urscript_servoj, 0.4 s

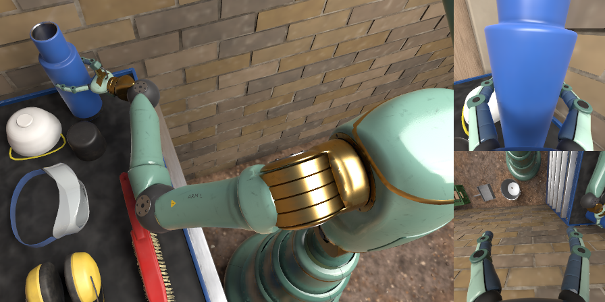R joints 130 -2 -83 54 121 -115 -25, 355 61 1386, 0 0 -100, 0 100 0, 83, tips 0 -50 96, 0 49 97. L joints 25 47 -22 87 143 63 -5, 491 458 1104, 64 77 -1, 77 -64 0, 65, tips 0 37 97, 0 -39 98. Torso joints 506. Camera -103 346 1741, 42 -19 -89, -35 -94 4
servoj([2.2754, -0.0291, -1.4554, 0.9501, 2.1094, -2.0062, -0.4305]) # right
rq_move(0) # right
set_thumb([0.000, -0.050, 0.096]) # right
set_index([0.000, 0.049, 0.097]) # right
servoj([0.4379, 0.8182, -0.3889, 1.5172, 2.4977, 1.0954, -0.0889]) # left
rq_move(56) # left
set_thumb([0.000, 0.037, 0.097]) # left
set_index([0.000, -0.039, 0.098]) # left
set_torso([0.506])

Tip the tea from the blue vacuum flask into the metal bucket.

servoj([2.2757, -0.0235, -1.4542, 0.9595, 2.1110, -2.0045, -0.4260]) # right
servoj([0.4577, 0.8466, -0.3636, 1.5848, 2.5591, 1.1282, -0.1678]) # left
rq_move(102) # left
set_thumb([0.000, -0.005, 0.083]) # left
set_index([0.000, 0.019, 0.069]) # left
